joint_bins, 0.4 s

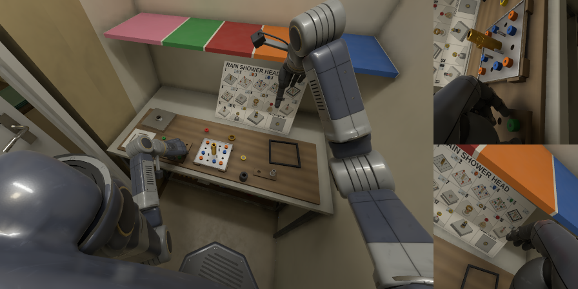R joints -8 76 -36 71 19 -106 40, 591 17 372, 0 0 -100, 100 0 0, 96, tips 15 -12 123, 21 106 124, 4 106 125, -13 107 122, -28 104 102. L joints 39 4 1 98 35 -80 -90, 428 357 38, 24 25 -94, -71 70 0, 19, tips 15 -23 124, 15 -71 125, 6 -43 74, -10 -40 66, -22 -39 59. Torso joints 655. Camera 102 30 689, 56 24 -79, 39 -92 0

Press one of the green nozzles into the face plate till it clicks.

128 128 128 128 128 128 128 255 128 128 128 128 128 128 128 128 128 128 128 128 128 128 128 128 127 128 129 128 128 128 30 127 124 128 128 132 128 128 128 128 128 128 128 128 128 128 128
